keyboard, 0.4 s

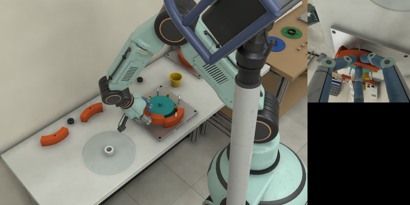R -20 1024 917, 44 84 31, -51 -5 86, 17, tips 0 -14 144, 13 5 144, -19 11 146. Base. Camera 1932, 0 72 69, 100 -1 0

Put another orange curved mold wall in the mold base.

> d1 f10 x15
